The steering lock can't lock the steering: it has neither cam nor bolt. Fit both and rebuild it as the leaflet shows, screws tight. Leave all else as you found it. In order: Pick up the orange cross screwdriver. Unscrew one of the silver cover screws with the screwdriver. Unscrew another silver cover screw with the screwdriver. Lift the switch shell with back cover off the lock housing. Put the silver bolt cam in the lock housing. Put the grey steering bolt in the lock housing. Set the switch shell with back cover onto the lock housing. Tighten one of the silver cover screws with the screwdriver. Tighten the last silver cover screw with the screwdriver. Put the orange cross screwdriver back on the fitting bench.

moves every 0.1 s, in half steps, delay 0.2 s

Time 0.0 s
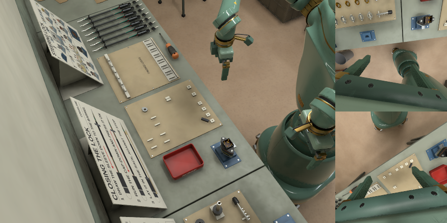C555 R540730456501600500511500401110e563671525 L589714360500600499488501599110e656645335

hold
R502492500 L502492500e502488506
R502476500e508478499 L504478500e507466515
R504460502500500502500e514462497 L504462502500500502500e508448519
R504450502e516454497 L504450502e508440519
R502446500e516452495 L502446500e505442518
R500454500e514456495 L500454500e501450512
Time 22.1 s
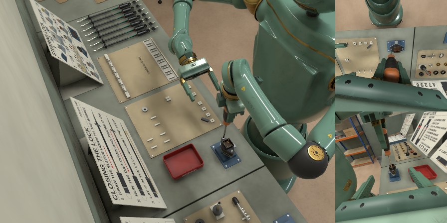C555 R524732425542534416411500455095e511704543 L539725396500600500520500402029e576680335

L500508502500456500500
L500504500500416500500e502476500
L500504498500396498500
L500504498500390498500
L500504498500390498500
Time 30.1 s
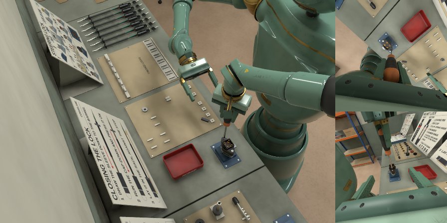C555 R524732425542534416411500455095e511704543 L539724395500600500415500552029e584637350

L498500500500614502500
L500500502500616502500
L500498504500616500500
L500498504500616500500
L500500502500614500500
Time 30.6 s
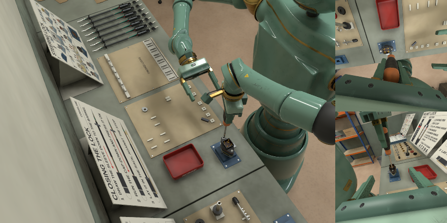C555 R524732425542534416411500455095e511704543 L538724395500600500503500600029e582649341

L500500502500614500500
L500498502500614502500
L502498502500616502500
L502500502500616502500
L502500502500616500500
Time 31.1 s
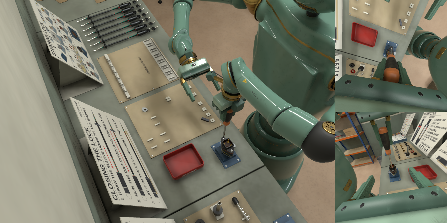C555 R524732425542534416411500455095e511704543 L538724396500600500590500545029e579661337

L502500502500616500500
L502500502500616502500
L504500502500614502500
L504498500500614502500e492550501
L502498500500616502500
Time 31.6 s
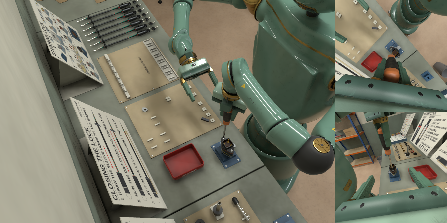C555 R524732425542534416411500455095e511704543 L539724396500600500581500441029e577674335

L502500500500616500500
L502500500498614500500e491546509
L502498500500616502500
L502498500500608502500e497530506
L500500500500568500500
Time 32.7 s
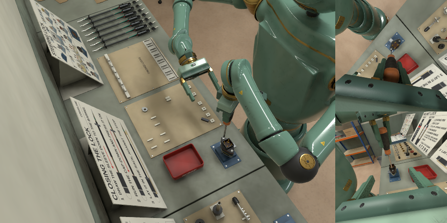C555 R524732425542534416411500455095e511704543 L539724396500600500447500415029e574691337

L502510500
L502510502500492500500
L500506502500452500500
L500504502500408498500
L500504500500388498500
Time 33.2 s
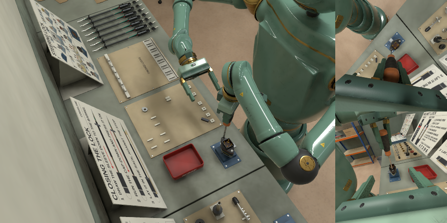C555 R524732425542534416411500455095e511704543 L539726396499600500449500414029e575692336

L500504498500384498500
L500504498500382498500
L500504498500382498500e506456498
L500504498498382498500
L500504498498384498500
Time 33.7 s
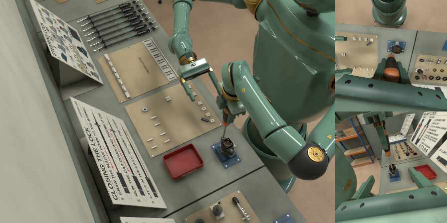C555 R524732425542534416411500455095e511704543 L539726396500600501543501410029e576680335

L500504498498384498500
L500504496500384498500
L500504496500382500500
L500506496498382500500e505460510
L500506496498384498500
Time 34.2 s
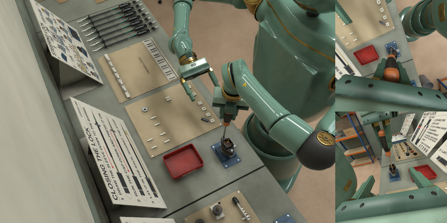C555 R524732425542534416411500455095e511704543 L538725396500600501600500496029e578667335

L500506496500382498500
L502506496500382498500
L502506496498382498500
L502506496498382498500
L502506496498382498500
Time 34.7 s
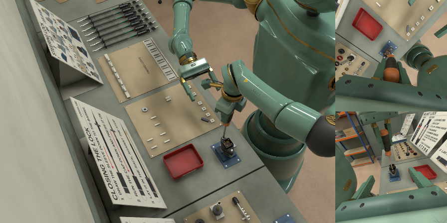C555 R524732425542534416411500455095e511704543 L538725396499600501550499587029e580656338

L502506494498384498500
L503506494498384498500
L504506496498382498500
L504504496498390498500
L502498496498430500500
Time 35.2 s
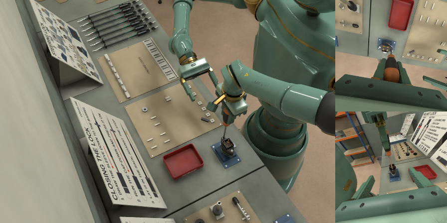C555 R524732425542534416411500455095e511704543 L538725396500600501446499584029e582643345

L502490496496482500500
L502488498498544500500
L500492500498592500500
L498498502500612500500
L498500502500616500500
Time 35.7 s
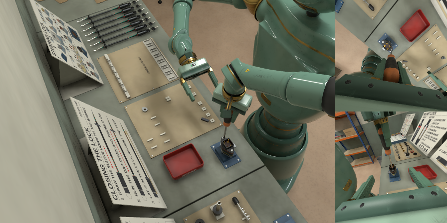C555 R524732425542534416411500455095e511704543 L539724395499600500419499559029e584637349

L500500502500614500500
L500498502500614502500
L500498502500616502500
L500500502498616500500
L500500504498614500500
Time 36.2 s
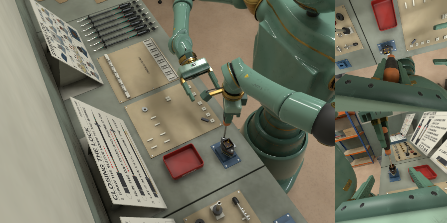C555 R524732425542534416411500455095e511704543 L538723395499600500513500599029e581651340

L500500504500614500500
L502500502500616502500
L502498502500616502500
L502498502500616500500
L502500502498616500500
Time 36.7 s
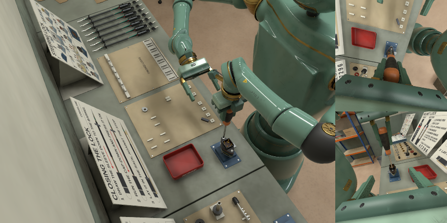C555 R524732425542534416411500455095e511704543 L538724396499600500594500535029e579663336

L502500502498616502500
L504498502500614502500e492548499
L504498500500614500500
L502500500500616500500
L502500500500616502500e492552505
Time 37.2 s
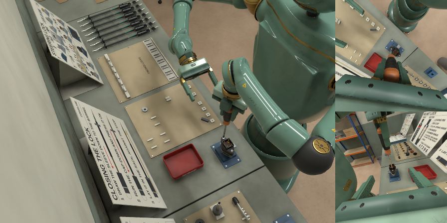C555 R524732425542534416411500455095e511704543 L539723396499600500574500433029e576676335

L502500500500616502500
L502500500500614502500
L502500500498606502500
L502500500498568500500e498510502
hold
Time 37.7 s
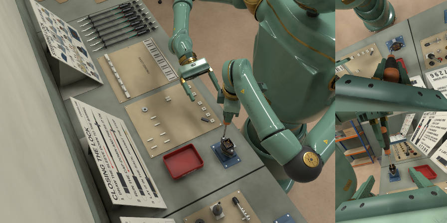C555 R524732425542534416411500455095e511704543 L539724396499600501475500403029e575689336

hold
L502498500500500500500
hold
L500502500
L500506500
L500510500
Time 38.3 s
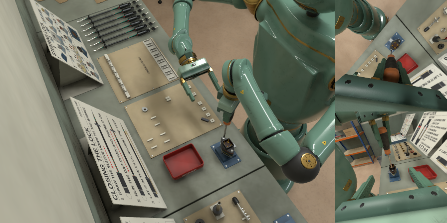C555 R524732425542534416411500455095e511704543 L539724395500600500447500415029e574690336

L500510500502492500500
L500506502502452500500
L502504502500408500500
L502504500500388498500
L500504498500384498500e505456494
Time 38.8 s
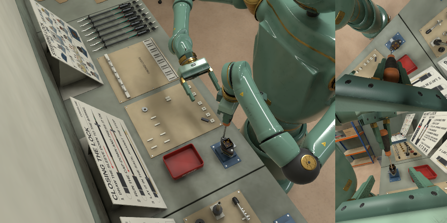C555 R524732425542534416411500455095e511704543 L539726396500600501460501408029e575690336

L500504500500384498500
L500504500500382498500
L500504498498382496500
L500504498498382496500
L500504498500382498500e506460503
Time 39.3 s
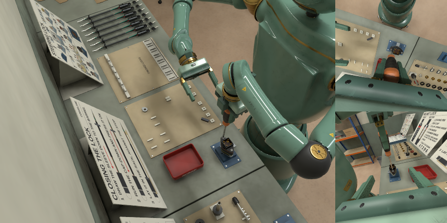C555 R524732425542534416411500455095e511705543 L539725396499600501561502421029e577677334

L500504498500382498500
L500504496500382498500
L500504498498384498500
L500506498498384498500
L502506496500382498500
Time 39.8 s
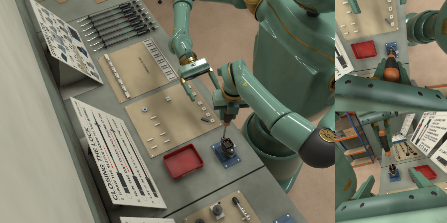C555 R524732425542534416411500455095e511704543 L538725396500600501598500518029e578665336

L502506494500382498500
L502506496498382498500
L502506496498384498500
L502506496498384498500
L502506496500382498500
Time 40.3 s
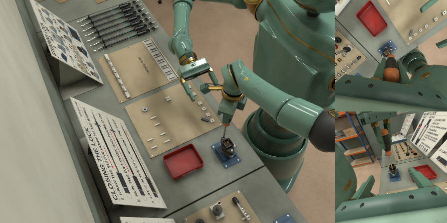C555 R524732425542534416411500455095e511704543 L538725396499600501530499595029e581652340

L502506496498382498500
L504506496498382498500
L504504496498390498500e505462534
L502496496498430498500e503482516
L502490498498482500500
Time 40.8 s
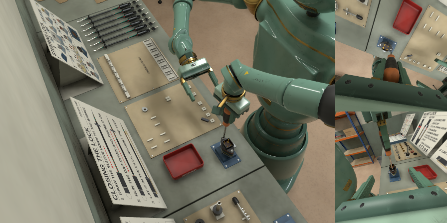C555 R524732425542534416411500455095e511704543 L538725396499600501429499571029e583639348

L500488500498544500500
L500492500498592500500
L500498502500612500500
L498500502502614502500
L500500502500614502500
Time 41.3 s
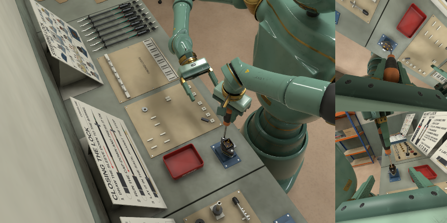C555 R524732425542534416411500455095e511704543 L539723395500600500433500574029e583641346

L500500502500616502500
L500498502500616500500
L500498502498616500500
L502500502498614502500
L502500502500614502500
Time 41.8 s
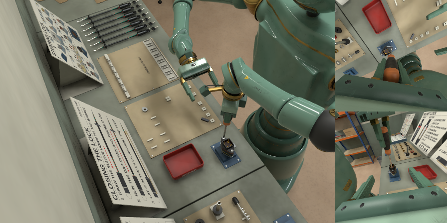C555 R524732425542534416411500455095e511704543 L538723396500600501534499594029e581654339

L502500502500616500500e491552487
L502500502500616500500
L500500502500616502500
L502498502500616502500
L504498502498616502500
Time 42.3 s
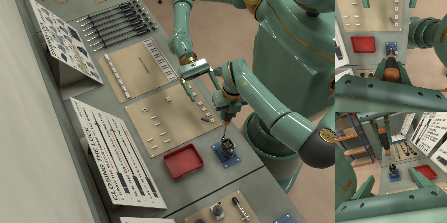C555 R524732425542534416411500455095e511704543 L539723396500600501599500513029e578667335

L502500502500614502500
L502500500500614502500
L502500500500616502500
L502498500498616502500
L502498500498616502500e491546509
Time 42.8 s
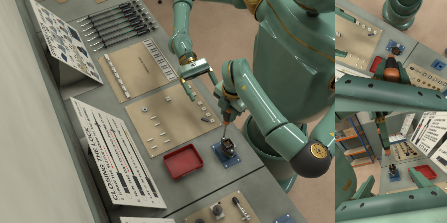C555 R524732425542534416411500455095e511704543 L539723396500600501558501419029e576679335

L502498500500616500500
L502500500500606500500
L500500500500566500500
L500500500500524500500
hold
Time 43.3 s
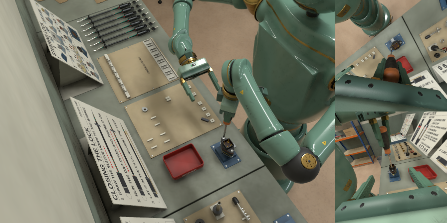C555 R524732425542534416411500455095e511704543 L539723395500600501457500410029e574691336

L502498500
hold
hold
L502504502
L502508502
L502510502
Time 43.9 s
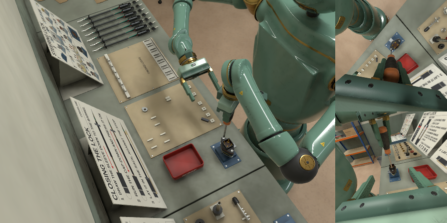C555 R524732425542534416411500455095e511704543 L539723395500600500447500415029e574692337

L502510500498492502500
L502506502500452500500
L500504500500408500500
L500504500500388498500
L500504500500384498500
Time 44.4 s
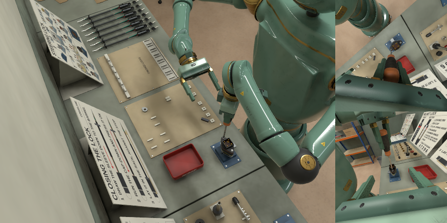C555 R524732425542534416411500455095e511704543 L539725396499600500470500405029e575692336

L500504498500384498500e506458496
L500504498500382498500
L500504498500382498500
L500504498498382498500
L500504498498384498500
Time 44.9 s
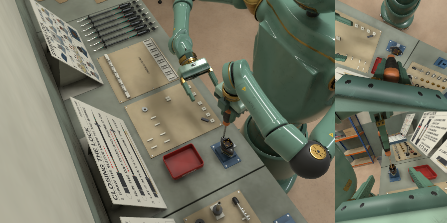C555 R524732425542534416411500455095e511704543 L539725396499600501570501429029e576679335

L500504498500384498500
L500504496500382498500e505462508
L500504496498384498500
L500506496498382498500
L500506496498382500500
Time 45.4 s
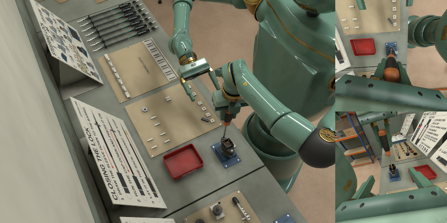C555 R524732425542534416411500455095e511705543 L539725396500600501596500528029e578666336

L502506496498382500500
L502506496500384498500
L502506496500384498500
L502506496498382498500
L502506496498382498500
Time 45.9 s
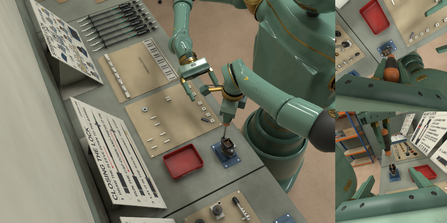C555 R524732425542534416411500455095e511705543 L538725396499600501519499598029e580654339

L502506496498384498500
L504506496498382498500
L504504496498390498500
L504498496498432500500
L502490496498482500500
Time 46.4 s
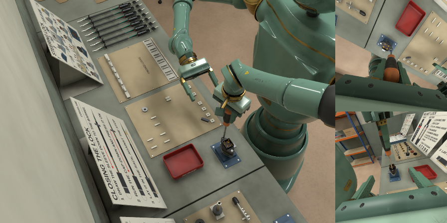C555 R524732425542534416411500455095e511705543 L539725396499600501422499563029e583641347

L500488498498542500500
L500492500498592500500
L500498502498612500500
L498500502500614500500
L498500502500614500500
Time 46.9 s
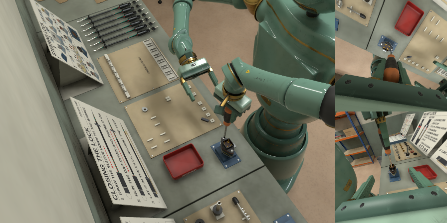C555 R524732425542534416411500455095e511704543 L539723395499600500441500581029e584640346

L500498502500616500500
L500498502500616500500
L500500502500616500500
L500500502500616502500
L502500502500616502500
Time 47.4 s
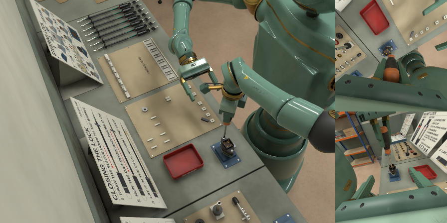C555 R524732425542534416411500455095e511704543 L538723395500600500544500590029e581654339

L502500502498616502500
L502498502498614500500
L502498502500614500500
L502500502500616500500
L502500502500616502500e490550499
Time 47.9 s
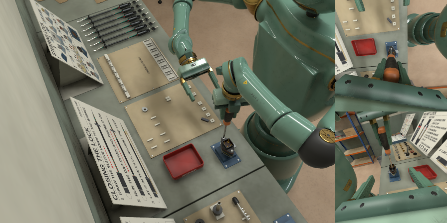C555 R524732425542534416411500455095e511704543 L538723396500600500600500503029e578666336

L502498502500616502500
L502498502500614502500
L504500502498616500500e489550507
L502500500498616500500
L502500500500616502500
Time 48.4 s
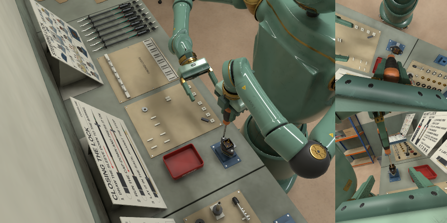C555 R524732425542534416411500455095e511704543 L539723396500600500549501413029e576679335

L502500498500614502500
L502500500500606500500
L502498500500566500500e496510504
L500498500500524500500
hold
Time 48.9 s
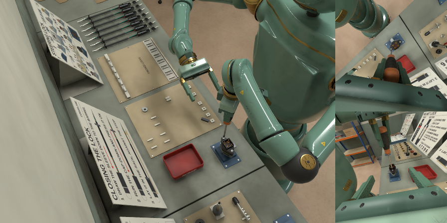C555 R524732425542534416411500455095e511704543 L539723396500600500451500413029e574691337

hold
L502504502500500500500
L502508502
L502510502
L502510500500492500500
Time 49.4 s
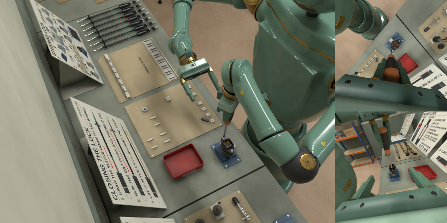C555 R524732425542534416411500455095e511704543 L539724396500600500447500415029e574691337

L502508502500452500500
L500504502500410500500
L500504500500388498500
L500504498500382498500e505458494
L500504498500382498500
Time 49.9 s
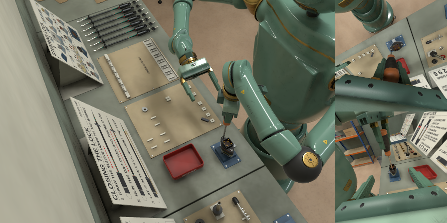C555 R524732425542534416411500455095e511704543 L539725396499600500489500401029e575688336

L500504498500382498500
L500504498498384498500
L500506498498384498500
L500506498498382498500
L500506496500382498500e506458505
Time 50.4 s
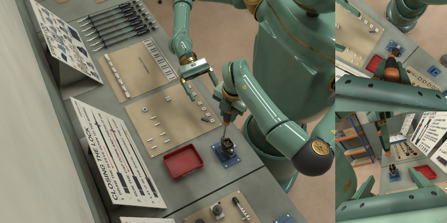C555 R524732425542534416411500455095e511705543 L539725396500600500583501444029e577676335

L500506496500382498500
L500506496498382498500
L500506496498382498500
L500506496498382498500
L502506496498382498500
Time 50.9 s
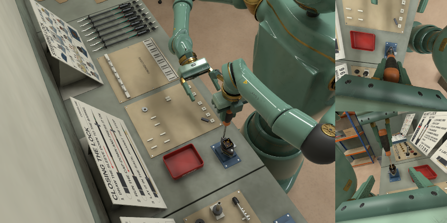C555 R524732425542534416411500455095e511704543 L538725396500600501588500548029e579663336

L502506494498382498500
L502506494500382500500
L502508496498382500500
L504506496498382498500
L502508496498382498500
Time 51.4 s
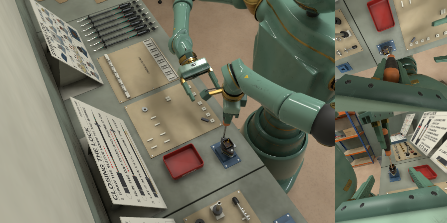C555 R524732425542534416411500455095e511705543 L538725396499600501498499600029e581650341

L504508496498382498500
L503506494498390498500
L504498496498430498500
L502490496498482500500
L500490498498544500500
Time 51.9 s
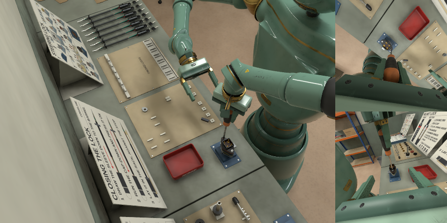C555 R524732425542534416411500455095e511704543 L539725396499600501414499551029e584637349

L500494500498590500500
L500498502500612500500
L498498502500616500500
L498498502500614500500
L500500502500614500500
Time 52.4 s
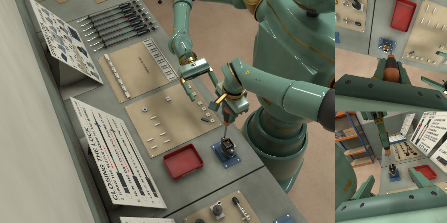C555 R524732425542534416411500455095e511704543 L539723395500600500461500592029e583642345

L500500502500616502500
L500500502500616502500
L502498502500614500500
L502498502498616500500
L500500504498616500500
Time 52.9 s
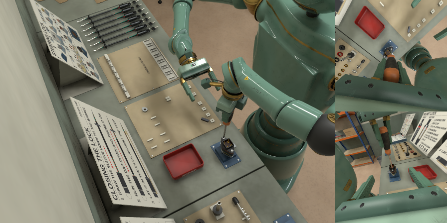C555 R524732425542534416411500455095e511704543 L538723396499600500563500578029e580656338

L502500504500614500500
L502500502500616500500
L502500500500616502500e491554493
L502498502500616502500
L504498502500616502500
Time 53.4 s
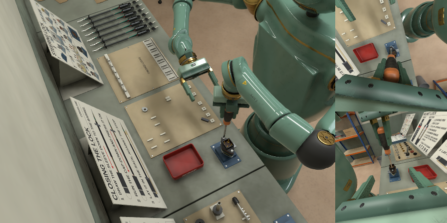C555 R524732425542534416411500455095e511704543 L539723396500600500598500480029e577668336

L504498502500616500500
L502500500498614500500e490550505
L502500500498616502500
L502500500500614502500
L502500498500614500500
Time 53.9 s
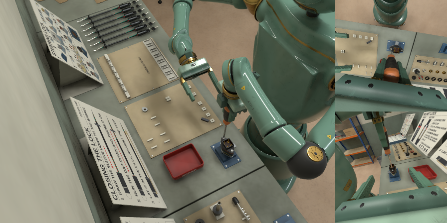C555 R524732425542534416411500455095e511704543 L539723396500600500528500404029e575681335

L502500498500608500500e496528504
L500500500500568500500
hold
L502498502
hold
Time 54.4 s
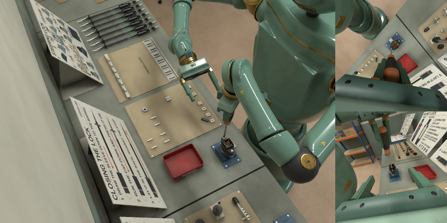C555 R524732425542534416411500455095e511705543 L539723395500600500447500415029e574690336

hold
hold
L500502500
L500504498
L500508498
L500510500500492500500
